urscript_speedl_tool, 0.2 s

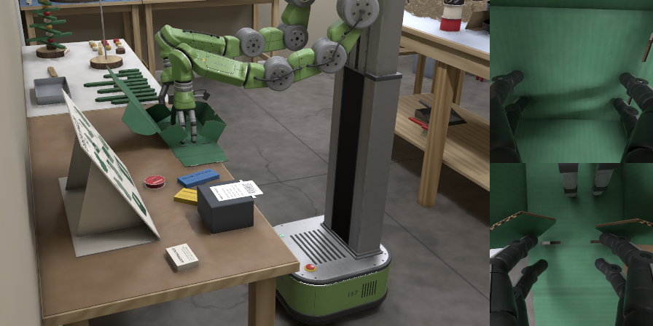R -236 691 1920, 13 93 -35, -94 0 -34, 74, tips 19 -48 149, 18 42 150, -18 39 149, -18 -40 149. L -202 717 1767, -4 100 -1, 34 0 -94, 114, tips 19 65 146, 18 -65 146, -18 -64 147, -18 64 146. Base. Camera 1574, 0 42 91, 100 -1 0

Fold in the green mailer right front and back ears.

speedl(in_tool([0.061, 0.010, 0.035, 0.00, -0.36, -0.04]), a=5) # right
rq_move(95) # right
set_thumb([0.000, -0.038, 0.001]) # right
set_index([0.000, 0.051, 0.000]) # right
set_middle([0.000, 0.057, 0.001]) # right
set_ring([0.000, -0.052, 0.001]) # right
speedl(in_tool([0.000, 0.000, 0.000, 0.00, 0.00, 0.00]), a=5) # left
rq_move(55) # left
set_thumb([-0.003, -0.005, 0.000]) # left
set_index([0.000, 0.006, 0.000]) # left
set_middle([0.000, 0.000, 0.000]) # left
set_ring([0.000, 0.000, 0.000]) # left
set_base([0.000, 0.000, 0.00])
